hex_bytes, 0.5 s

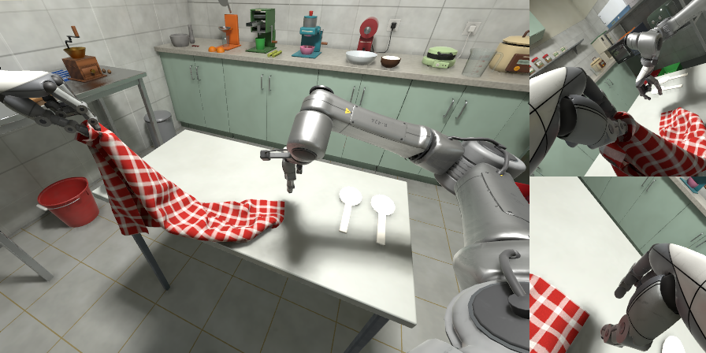R 69 426 498, 0 100 0, -2 0 100, 24, tips 14 23 134, 16 79 135, 7 47 80, -11 43 72. L -352 212 397, 40 90 16, -84 43 -33, 0, tips 20 -57 131, 16 -72 135, 7 -49 68, -11 -46 60. Head -21 39. Camera 535, 0 63 77, 100 0 0

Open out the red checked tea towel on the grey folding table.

90C78993F800800800C508008008008008008008008008008008008007FE8057FF800800800FFA800800800800800800800800800800800800800800
